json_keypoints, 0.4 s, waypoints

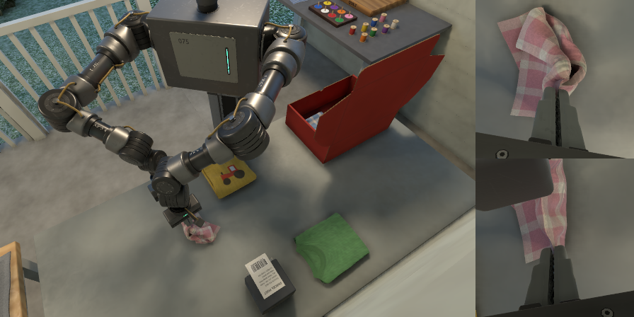R 500 -43 870, 22 26 -94, 76 -65 0, 2. L 556 22 871, -1 0 -100, 77 -64 -1, 2. Base. Camera 866 322 1777, -55 -18 -82, -25 97 -5
{"right": {"points": [474.2, -74.1, 983.1, 492.1, -35.9, 870.3, 508.9, -50.3, 870.2]}, "left": {"points": [557.0, 22.8, 991.1, 564.1, 15.4, 871.0, 547.3, 29.5, 871.2]}, "base": [0.0, 0.0, 0.000]}

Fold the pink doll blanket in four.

{"right": {"points": [492.7, -100.6, 948.9, 511.8, -62.9, 836.2, 526.9, -75.9, 836.2]}, "left": {"points": [576.7, -2.9, 956.2, 583.5, -9.9, 836.2, 568.2, 3.0, 836.3]}, "base": [0.2, 0.0, 0.000]}
